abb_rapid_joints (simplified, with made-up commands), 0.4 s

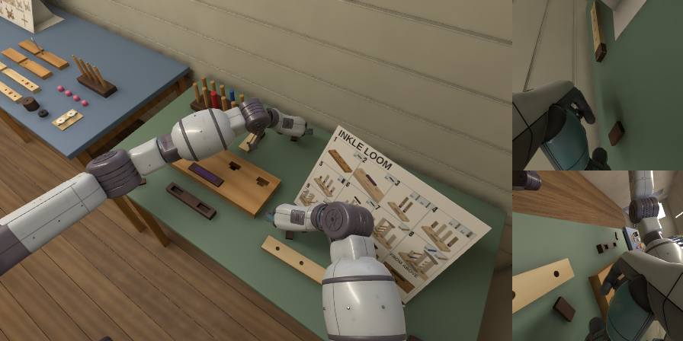R joints 103 58 -61 98 113 -68 -92, 773 -227 859, 45 21 -87, -41 91 1, 25, tips 24 26 133, 25 90 135, 9 55 92. L joints 110 8 -61 48 48 -44 -42, 1114 -34 832, 62 27 -74, -41 91 -2, 28, tips 24 -25 133, 25 -92 135, 8 -54 93. Torso joints 280. Base. Camera 408 -381 1637, 47 35 -81, 57 -82 -3
T_ROB_R: MoveAbsJ [102.5,57.6,-60.8,97.9,112.5,-67.6,-91.8], v10, fine, tool0;
T_ROB_R: g_MoveTo 25.5;
T_ROB_R: Set_thumb [23.8,26.2,133.0];
T_ROB_R: Set_index [24.7,89.7,135.4];
T_ROB_R: Set_middle [8.7,54.5,92.5];
T_ROB_L: MoveAbsJ [109.7,7.6,-61.4,48.3,48.3,-44.0,-41.5], v10, fine, tool0;
T_ROB_L: g_MoveTo 28.1;
T_ROB_L: Set_thumb [24.5,-24.5,133.2];
T_ROB_L: Set_index [24.8,-91.6,134.8];
T_ROB_L: Set_middle [8.4,-54.3,93.2];
Set_torso [280.0];
Set_base [0.0,0.0,0.0];

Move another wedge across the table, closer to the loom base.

T_ROB_R: MoveAbsJ [102.5,57.7,-60.8,97.9,112.6,-67.5,-91.8], v10, fine, tool0;
T_ROB_R: g_MoveTo 25.2;
T_ROB_R: Set_thumb [24.0,25.9,132.8];
T_ROB_R: Set_index [24.5,89.6,135.5];
T_ROB_R: Set_middle [8.7,53.8,92.2];
T_ROB_L: MoveAbsJ [110.7,3.1,-61.0,39.1,52.5,-38.8,-51.5], v100, fine, tool0;
T_ROB_L: g_MoveTo 27.9;
T_ROB_L: Set_thumb [24.5,-24.5,133.1];
T_ROB_L: Set_index [24.9,-91.8,134.9];
T_ROB_L: Set_middle [8.9,-54.7,92.6];
Set_base [0.0,-0.1,0.0];
